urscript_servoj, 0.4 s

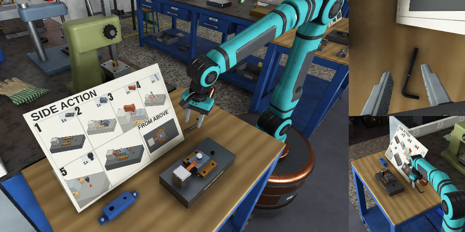R joints 38 -3 114 -4 67 148, 482 -358 44, -1 -6 -100, -10 -99 6, 42. Base. Camera 1114 -205 603, -72 -27 -64, -36 93 3
servoj([0.6717, -0.0546, 1.9814, -0.0643, 1.1771, 2.5888])
rq_move(159)
set_base([0.000, 0.000, 0.0000])

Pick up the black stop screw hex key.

servoj([0.6725, -0.0495, 1.9877, -0.0679, 1.1641, 2.5907])
set_base([0.000, 0.000, -0.0001])
